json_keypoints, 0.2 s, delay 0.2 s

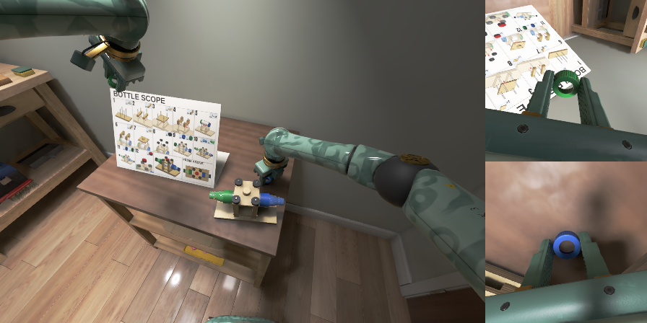R 578 -65 773, 8 6 -99, 59 -80 0, 33. L 616 358 1123, 31 62 -72, 42 59 69, 30. Base. Head 3 48. Camera 160 4 1334, 67 3 -74, 5 -100 0
{"right": {"points": [567.7, -72.9, 892.3, 562.1, -43.9, 773.0, 593.7, -86.8, 773.0]}, "left": {"points": [578.2, 283.9, 1210.0, 626.2, 372.7, 1140.5, 605.0, 343.0, 1106.0]}, "base": [0.0, 0.0, 0.000], "head": [0.052, 0.833]}

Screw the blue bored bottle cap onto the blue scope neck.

{"right": {"points": [568.5, -73.1, 892.7, 564.3, -46.4, 773.4, 592.8, -84.8, 773.4]}, "left": {"points": [579.0, 284.1, 1209.7, 626.3, 372.2, 1139.3, 606.3, 344.1, 1106.7]}}
